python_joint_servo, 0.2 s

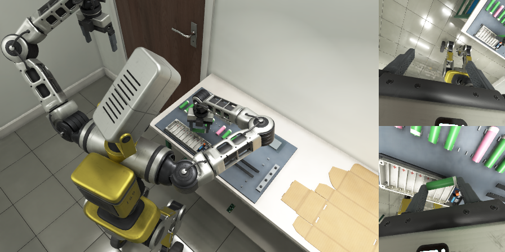R joints 101 36 -109 111 -86 76 55, 400 -121 74, 0 0 -100, 31 -95 0, 64. L joints 163 44 -126 86 -44 115 -145, 343 282 448, 0 0 -100, 0 -100 0, 110. Torso joints 378. Base. Camera -281 -384 1076, 54 25 -80, 44 -90 2
right.servo_j([1.761, 0.631, -1.894, 1.937, -1.503, 1.318, 0.958])
right.gripper.move(0.064)
left.servo_j([2.841, 0.775, -2.193, 1.492, -0.768, 2.007, -2.524])
left.gripper.move(0.110)
torso.move(0.378)
base.move(0.000, 0.000, 0.000)

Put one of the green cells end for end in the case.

right.servo_j([1.755, 0.622, -1.882, 1.980, -1.514, 1.323, 0.698])
right.gripper.move(0.054)
